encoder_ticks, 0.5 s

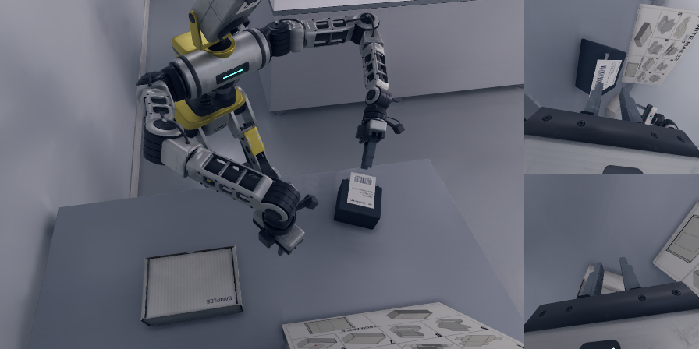R joints 111 21 -115 51 -64 89 -72, 587 -203 149, 0 0 -100, 99 14 0, 30. L joints 98 65 -109 105 121 -19 -122, 540 182 119, 57 -68 -47, 34 -33 88, 30. Torso joints 289. Base. Camera 808 -423 887, -45 35 -82, 60 80 1
3305,2288,736,2631,1318,3058,1225,30,3166,2791,808,3243,3428,1830,662,30,289,0,0,2048

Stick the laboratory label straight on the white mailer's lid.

3305,2288,736,2631,1318,3058,1224,30,3093,2788,869,3214,3478,1810,539,30,289,0,0,2048
